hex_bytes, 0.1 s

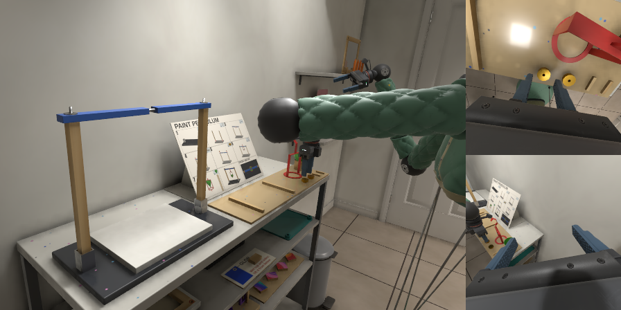R 548 58 1550, -94 34 -2, -15 -36 92, 110. L 335 408 1189, 0 100 0, 61 0 79, 43. Base. Camera 465, 2 28 96, 100 -6 0

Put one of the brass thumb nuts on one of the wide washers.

7FF80180480080080000080D7FE8668008008009CD800800800
